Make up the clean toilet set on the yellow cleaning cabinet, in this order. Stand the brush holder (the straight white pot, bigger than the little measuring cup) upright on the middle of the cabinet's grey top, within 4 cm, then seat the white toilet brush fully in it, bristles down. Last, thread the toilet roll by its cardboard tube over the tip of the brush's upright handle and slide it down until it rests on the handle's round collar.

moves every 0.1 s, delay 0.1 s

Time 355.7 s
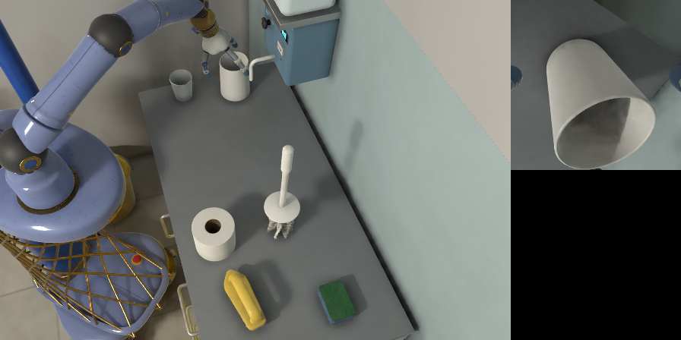C556 R483761529532594509591467525136t500424647i566538647m434538647e422675459

R504508499t500502501i497498501m503498501
Rt500508502i491494502m510494502
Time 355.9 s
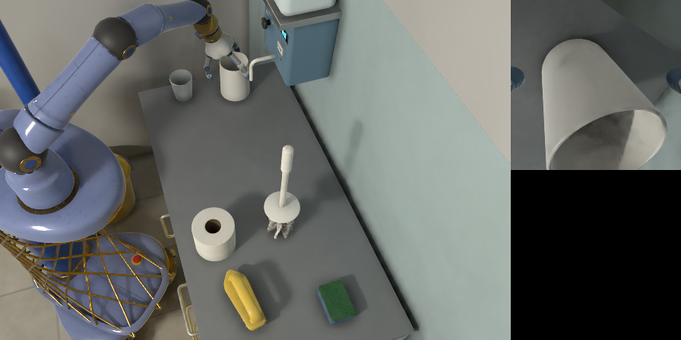C556 R484764528532594509591466525132t500426646i563537647m436537647e422676459

Rt500500501i498499501m502499501
Rt500503501i494497501m506497501
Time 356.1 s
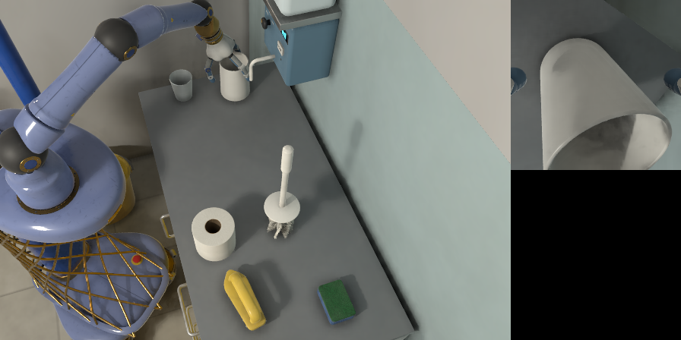C556 R484764528532594509591466525123t500429648i560534648m441534648e422676459

R500500500t500498499i502501499m498501499
Rt500505499i497498499m503498499
Rt500510499i494496499m506496499
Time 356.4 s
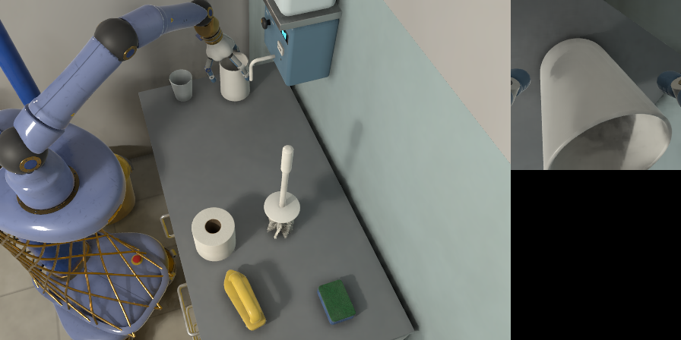C556 R484764528533594509591466525121t500429647i558534648m442534648e422676459

Rt500512499i492496499m507496499
Rt500510499i492495499m508495499
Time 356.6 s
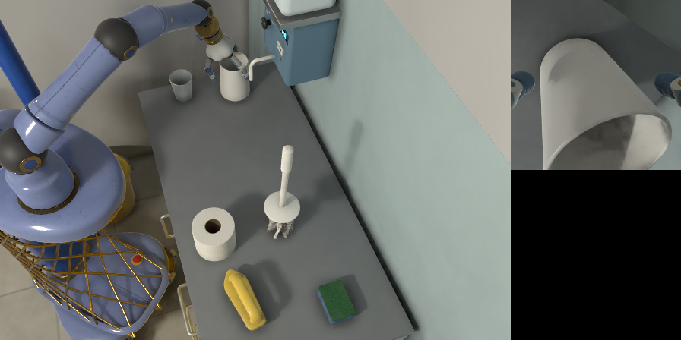C556 R484764528533594509591466525108t500438647i553531647m447531647e422676459

Rt500507500i491495500m509495500
Rt500505500i490494500m510494500
